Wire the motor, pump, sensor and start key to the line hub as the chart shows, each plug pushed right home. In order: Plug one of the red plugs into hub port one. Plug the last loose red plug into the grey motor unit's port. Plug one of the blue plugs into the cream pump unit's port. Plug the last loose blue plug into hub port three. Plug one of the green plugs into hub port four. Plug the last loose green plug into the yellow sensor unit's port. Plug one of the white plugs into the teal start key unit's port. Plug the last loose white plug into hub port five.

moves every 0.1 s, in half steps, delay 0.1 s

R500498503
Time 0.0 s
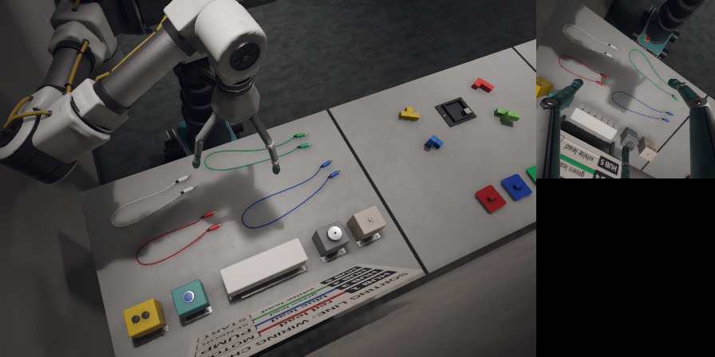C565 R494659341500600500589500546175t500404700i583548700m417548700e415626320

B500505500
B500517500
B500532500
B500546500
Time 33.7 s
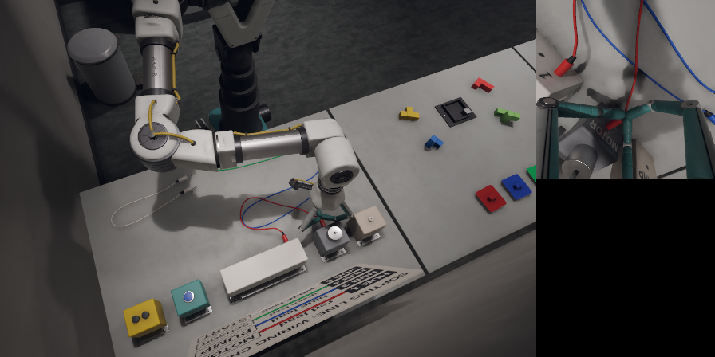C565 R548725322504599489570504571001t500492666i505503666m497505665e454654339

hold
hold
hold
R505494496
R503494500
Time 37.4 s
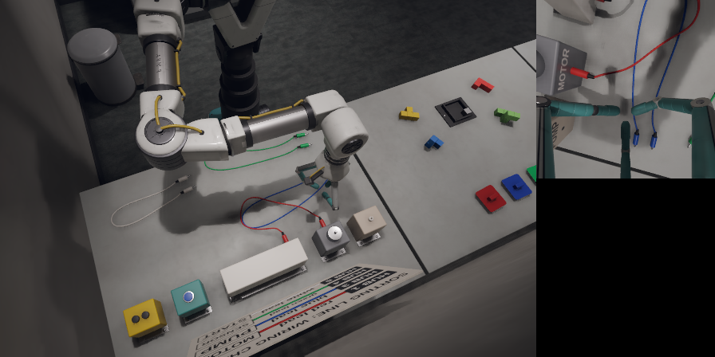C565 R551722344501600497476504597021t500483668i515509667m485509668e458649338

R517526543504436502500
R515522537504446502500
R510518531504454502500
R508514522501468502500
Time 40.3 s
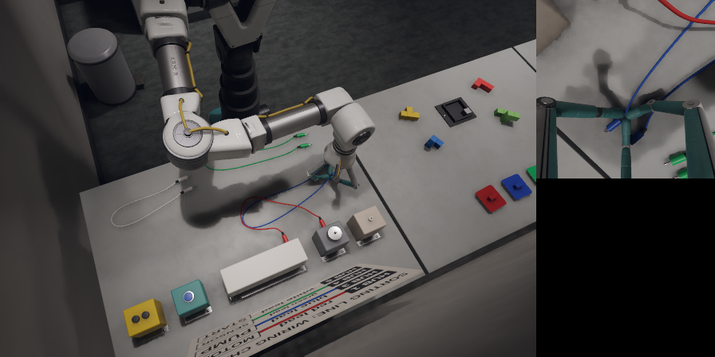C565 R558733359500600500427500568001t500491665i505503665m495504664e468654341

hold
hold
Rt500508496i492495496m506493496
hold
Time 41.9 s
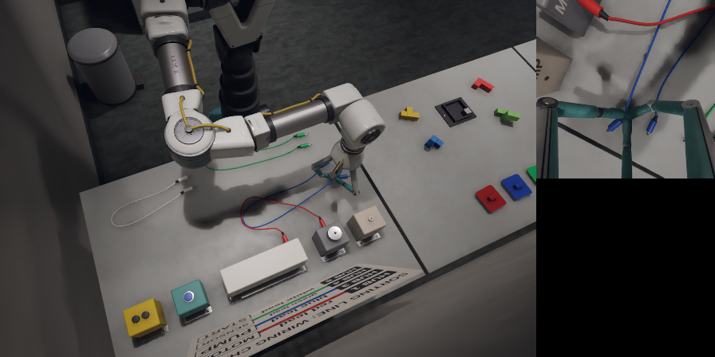C565 R562725354501600499459501591001t500491666i505503666m496505665e470651341

R517482480497552497500
R517484480497552497500
R517484480497552497500
R516486482499552498500
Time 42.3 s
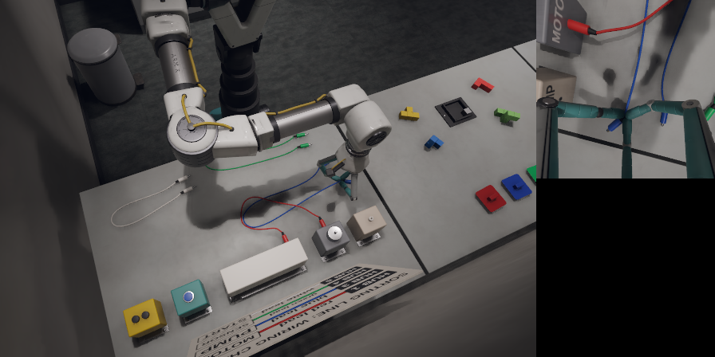C565 R565723350502600497486503599001t500491666i505503666m496505665e472650342

R516490482499552498500
R516492482499552498500
R516496482497552497500
R515500480497552497500
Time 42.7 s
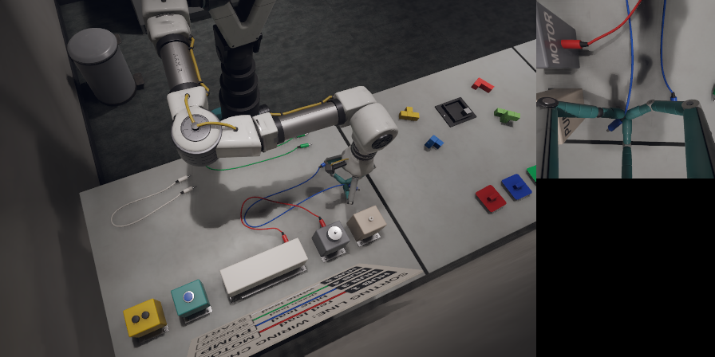C565 R567721347502600497515503599001t500491666i505503666m496505665e474650342

R513504481497552497500
R512508483499552496500
R512510483499550496500
R508510485499544496500
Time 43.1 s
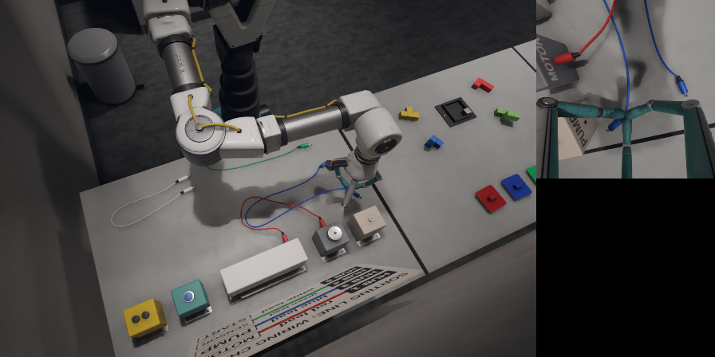C565 R569722343502600495542504591001t500492666i505503666m496505665e476652343

R508510488497536497500
R506508492499526498500
R505504496499518498500e503500500
hold
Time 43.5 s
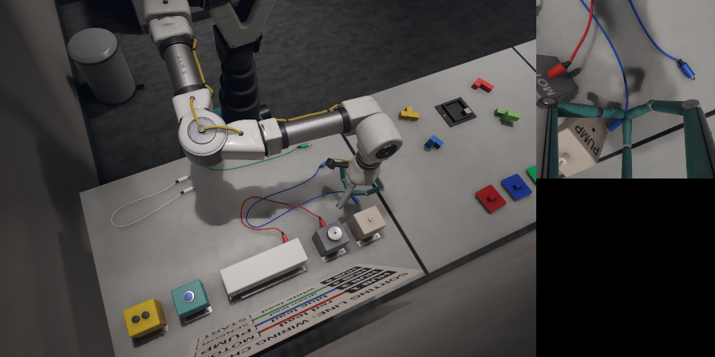C565 R570724341503600494561503580001t500492666i505503666m496505665e476654344

R500500500
hold
hold
hold
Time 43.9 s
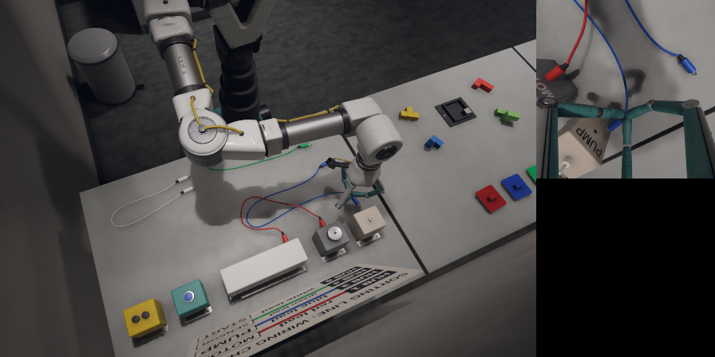C565 R571724340503600494564503577001t500492666i505503666m496505665e476653343

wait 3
R500498503
hold
hold
R500498500500504500500
R502498496499510498500
R504498492497518497500
R507498489495524497500
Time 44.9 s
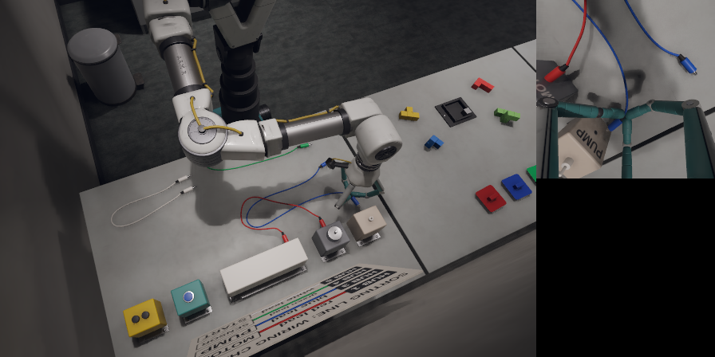C565 R571725340503600494565503576001t500492666i505503666m496505665e476654343

R507498486495524497500
R508498485495520497500
R508498485497514497500
R507498486
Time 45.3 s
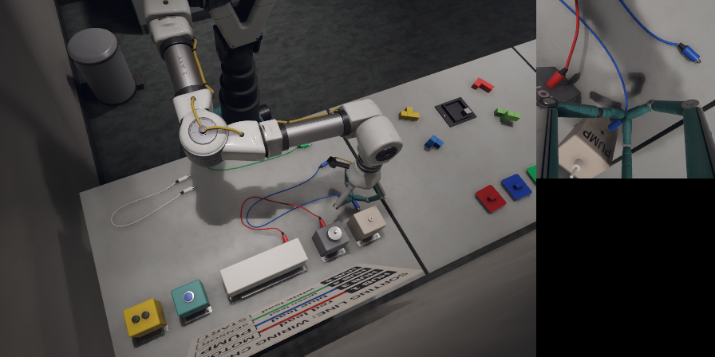C565 R572725337504600491574503567001t500492666i505503666m496505665e477654344

R506496492
hold
hold
Rt500510495i491494494m508493495
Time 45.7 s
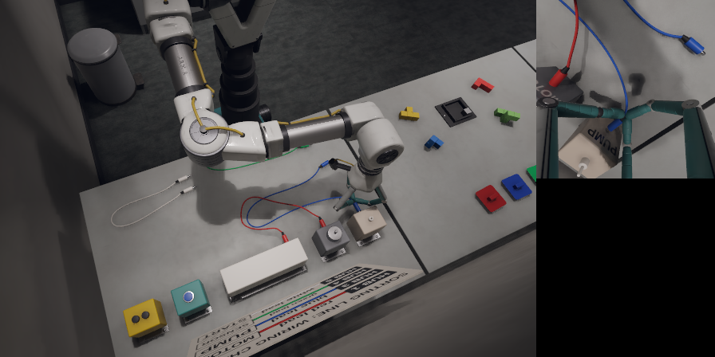C565 R572725336504599491576503565001t500492666i505503666m496505665e477654344

Rt500511494i489493493m509492494
Rt500512493i488492492m511491493
hold
R502498499500498500500
R503498497498494501500
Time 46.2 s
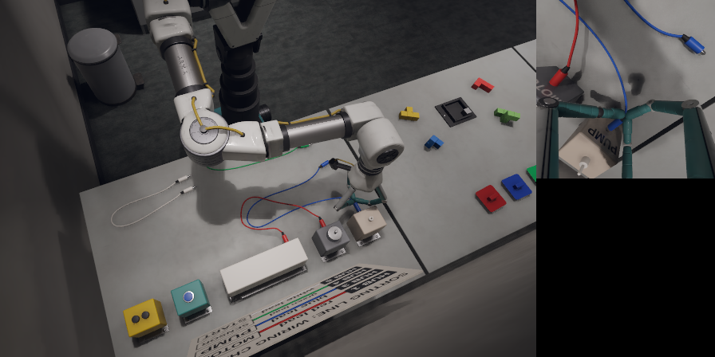C565 R573725335505599490576503565001t500492666i505503666m497505665e477654344

R505498493498490501500
R506498492500488503500
R507496489501488502500
R507496486501490502500
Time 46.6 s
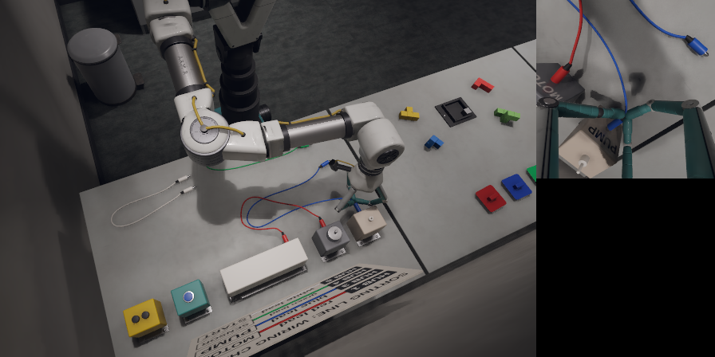C565 R573725335504599490574504568001t500492666i505503666m497505665e478654344

R507496486500492500500
R508498485498494501500
R507498486
R507498489
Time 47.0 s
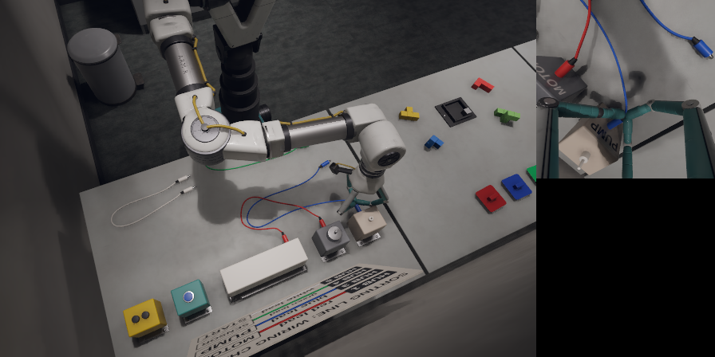C565 R573724334505599490570504571001t500492666i505504666m497506665e478654344

hold
hold
hold
R505498496
R503498500
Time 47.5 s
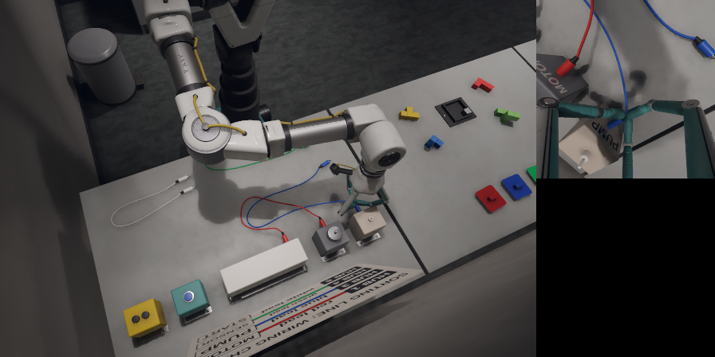C565 R573724333504599490570504572001t500492665i506504666m497506665e478654344

R501498504
R499498508
R498498510
hold
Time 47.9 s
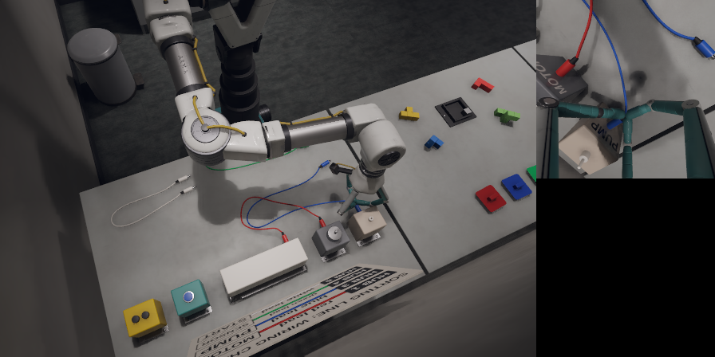C565 R573724334505599490570504571001t500492666i505503666m497505665e478654344

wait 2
Ri488493492
Rt500508496i492495495m506493496
Rt500500499i501500499m497498499
Rt500494502i507504502m492502502
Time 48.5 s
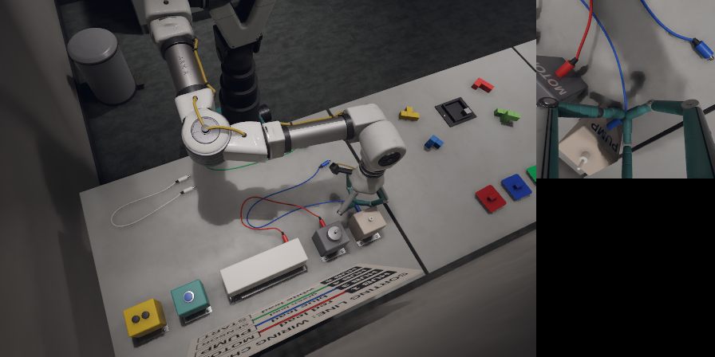C565 R573724334504599490570504571001t500492666i505503666m496505666e478654344

Rt500494501i508504501m491502502
Rt500495502i507504502m492503503
Rt500498501i502501501m497501501
hold
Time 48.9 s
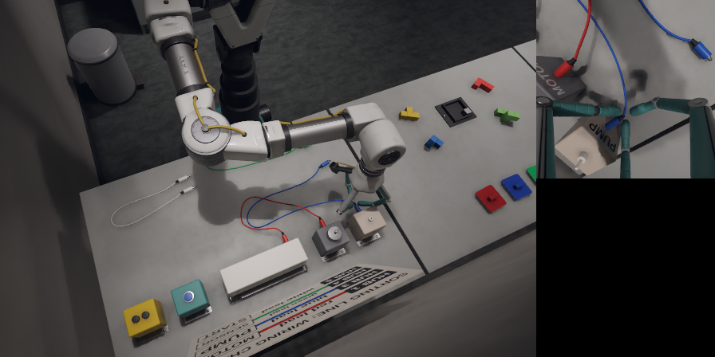C565 R573724335504599490570504572017t500485668i513507668m487507668e478654344

Rt500501500m501500500
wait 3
R498488507500498500500t500497500i502501500m498501500
R496476511500496500500
R493464519501484502500
R488458526501468504500
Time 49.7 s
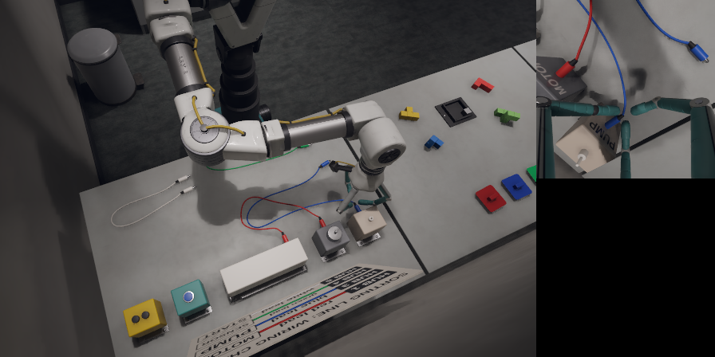C565 R573723335504599490569504573021t500483668i514508668m486508668e478653344

R481460534501450507500
R474468540501436507500e481474490
R465480545502428509500
R457494549504422507500
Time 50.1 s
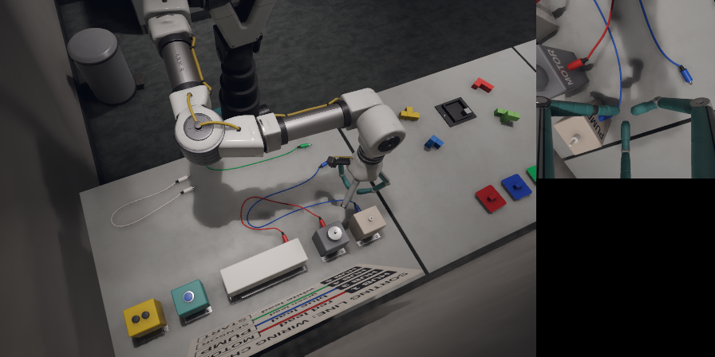C565 R570717340504600492547506588021t500483668i514508668m485508668e475650342

R453504550504422507500
R451512548504420507500
R451518548504420507500
R451522548504420507500
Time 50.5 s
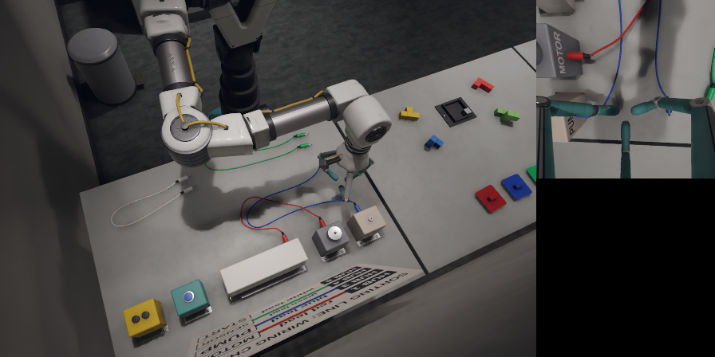C565 R562718348503600495506505600021t500483668i514508668m485508668e470649341

R450526546504422507500
R452528545505422506500
R456528541504426505500e468506496
R461528538504432505500e471504496
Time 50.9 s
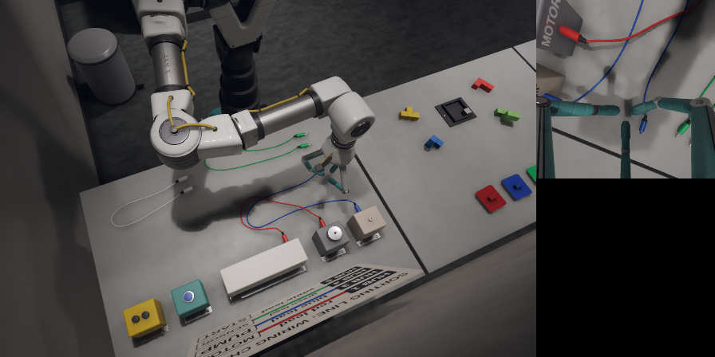C565 R554722355501600497463503593021t500483668i514508668m485508668e464650340

R467526532503442503500
R473522527504454502500
R481516521504466502500
R489510515501476502500
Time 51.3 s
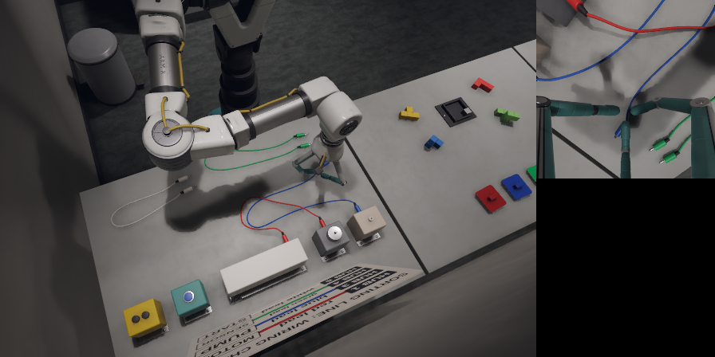C565 R549727360500600499436501577021t500483668i514508668m485508668e460651339

hold
hold
hold
hold
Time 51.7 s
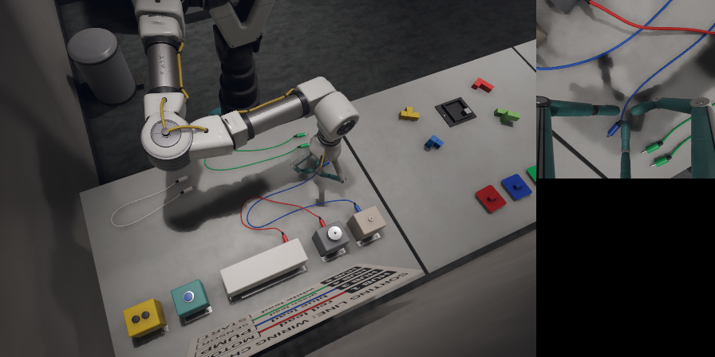C565 R548728361500600500430500572021t500483668i514508668m485508668e459651339

R505502509500496500500
R511506519500494500500
R518516532500488500500
R523524538500486500500
R521528532500488500500
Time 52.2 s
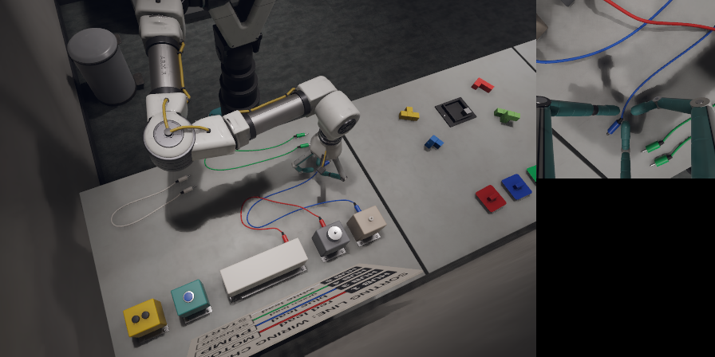C565 R549729363500600500428500570021t500483668i514508668m485508668e461652339

R514524520500492500500
R508516509
hold
R501504504
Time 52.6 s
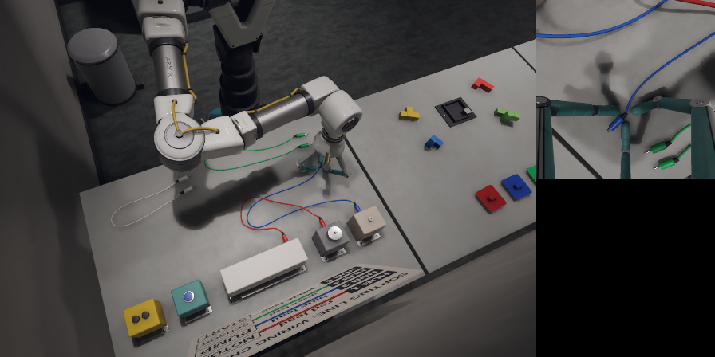C565 R552733366500600500424500566021t500483667i514508668m485508668e464654341

Rt500502501i497499500m503498500
Rt500504501i495497500m505497500
Rt500504501
Rt500501501i496497500m501500500
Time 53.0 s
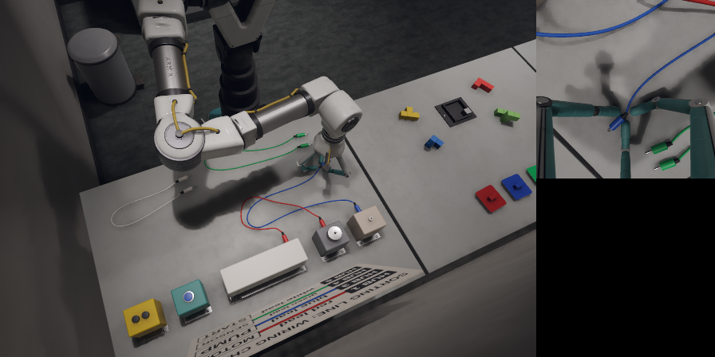C565 R552733367500600500424500565015t500486667i512507668m488507668e464655341

Ri499500499m501499499
Rt500505497i494497496m506496496
Rt500509495i489494493m512493493
Rt500512493i487492492m515491491
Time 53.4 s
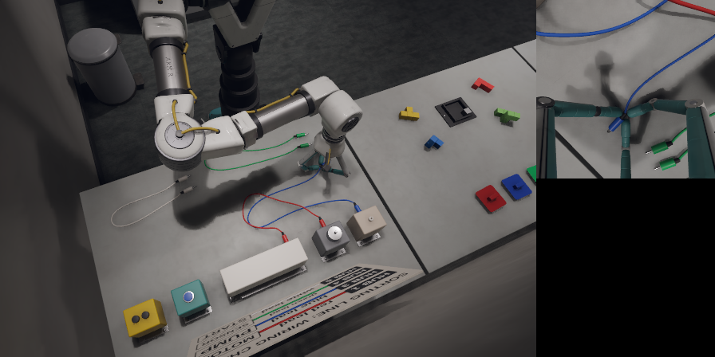C565 R552733367500600500424500565009t500488666i508505666m490506667e464655341

Rt500511494i489493493
Rt500507498i494495497m507495497
hold
Rt500507497i493495497
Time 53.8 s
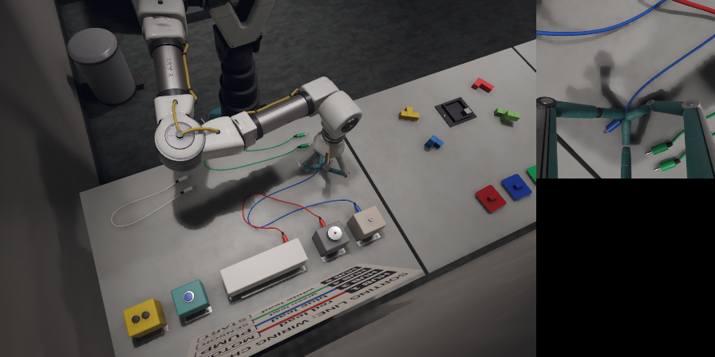C565 R552733367500600500424500565001t500491665i504503664m495504665e464655341

Rt500509496i491494495m509493495
Rt500510495i490493494m510493494
Rt500511494i488492493m512492493
Rm512492492
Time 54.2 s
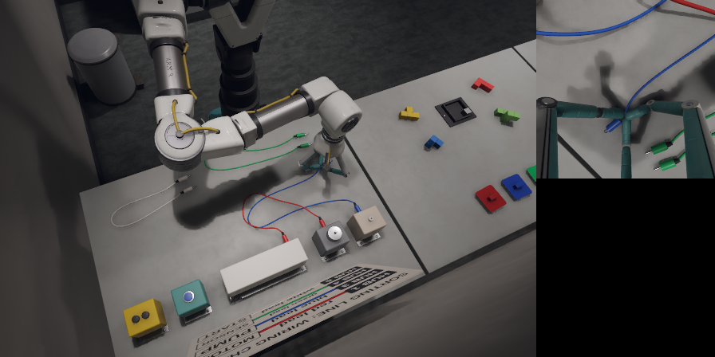C565 R552733367500600500424500565001t500491665i504504665m495504666e464655341

R500498503t500512494
R498490501
R497478500500502500500
R490460490500510500500t500510495i490493494m510493494
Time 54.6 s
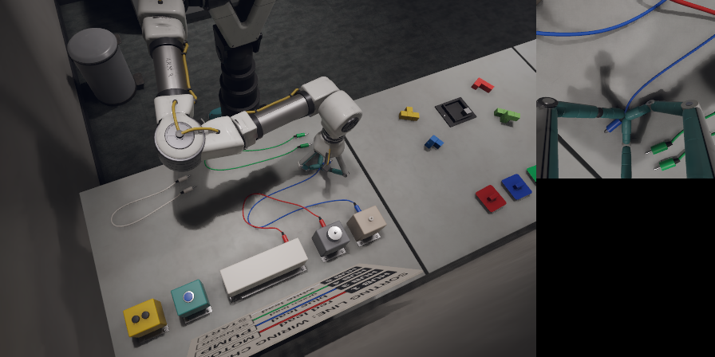C565 R552733367500600500424500565001t500492666i504504665m496504666e464655341

R481446480500522500500t500508496i492494495m508494495
R468442467500534500500
R457446458497542500500
R452454451497546500500
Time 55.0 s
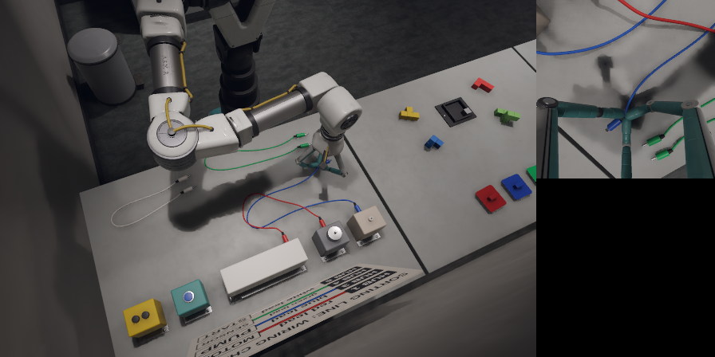C565 R549726364500600500431500572001t500491666i504504666m496504666e461651339

R448462447497548500500
R446472444499550498500
R443480443499550498500
R440490440499550498500e426492499
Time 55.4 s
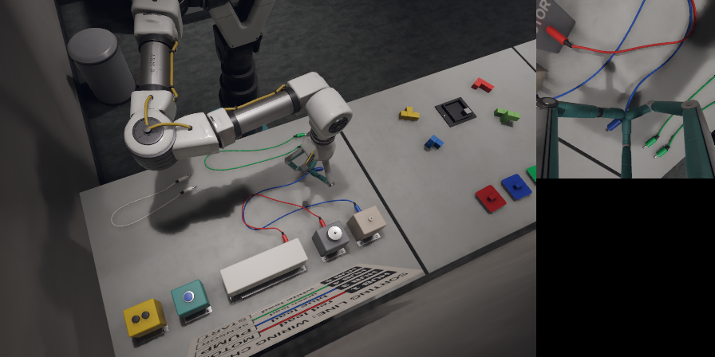C565 R541720355501600499451501587001t500491666i504504666m496504666e451648338

R439494439497550500500e428492500
R438498437497550500500e427496503
R438500437497550500500e431496505
R439500436499550498500
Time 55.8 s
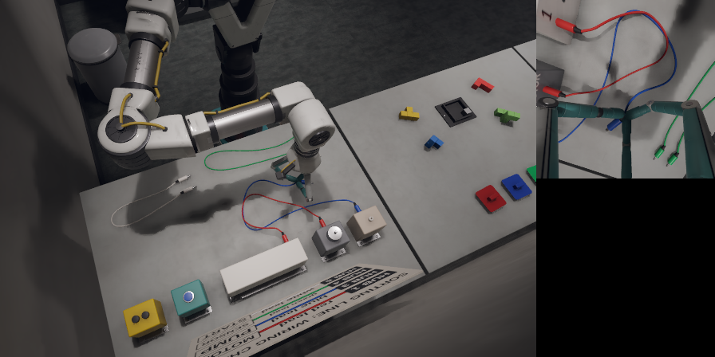C565 R532719345501600498477503597001t500491666i504504666m496504666e439647338

R439500436499550498500
R439500436499550498500
R438500437499550498500
R438500437497550497500
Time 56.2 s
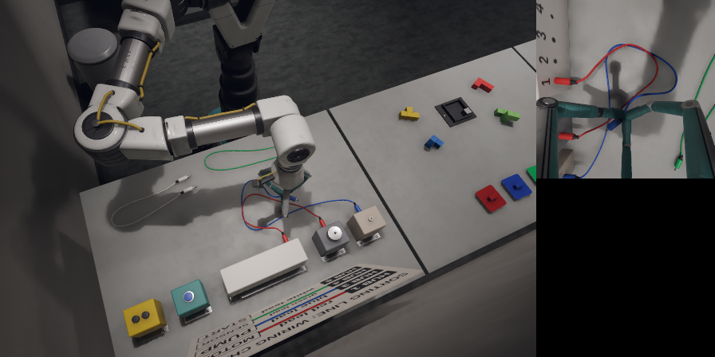C565 R523719336501600497501503600001t500491666i504504666m496504666e429647339

R438500437497550497500
R439500439497550497500
R442500439497550497500
R452506441497548497500
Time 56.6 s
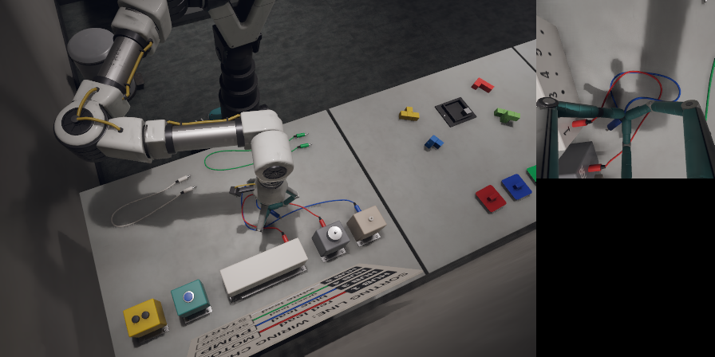C565 R512720325502600496531503595001t500491666i504504666m496504666e419647341

R464512444499546498500
R482520453499540498500
R494522461499534498500
R503518472499524498500
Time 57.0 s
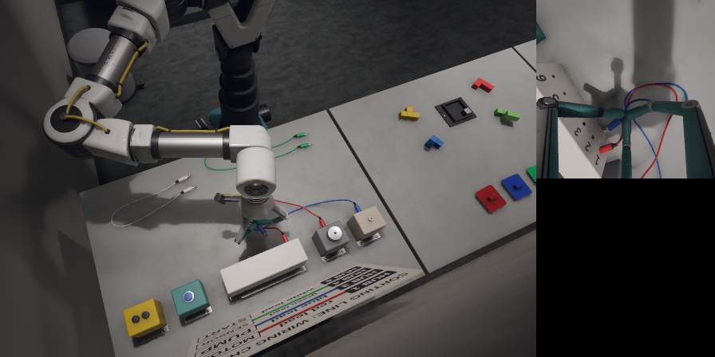C565 R505722315502600495554503584001t500491666i504504666m496504666e415648343

R505514481499516498500e504502499
R505508491499510498500
R503502497
hold
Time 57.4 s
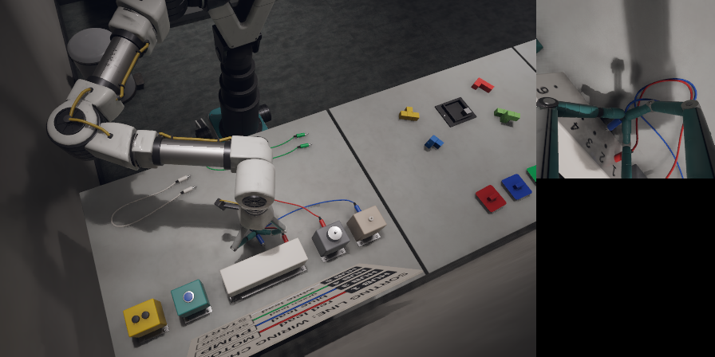C565 R505725311502600494564503577001t500491666i504504666m496504666e416649343

hold
hold
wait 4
R503496503500502500500
R503496500499506498500
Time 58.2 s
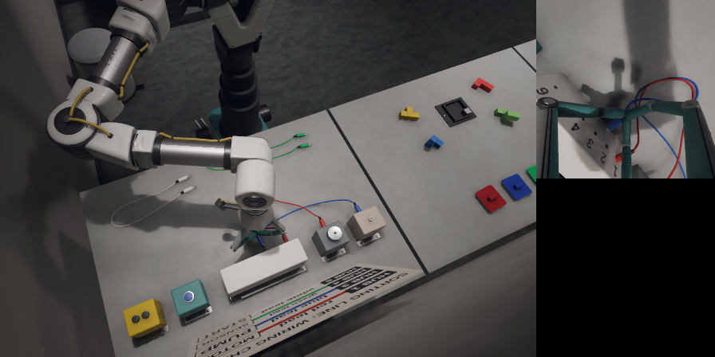C565 R506725311503600494564503576001t500491666i504504666m496504666e416649343

R506494498497512497500
R508494494496518495500
R508494491496524495500
R508496491495524497500
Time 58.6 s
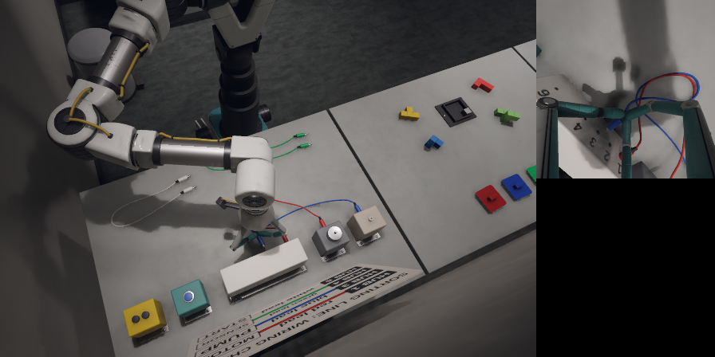C565 R506724310504600493569503572001t500491666i504504666m496504666e416649343

R508496491495522497500
R508496491497516497500
R508496491
R507498489499504498500
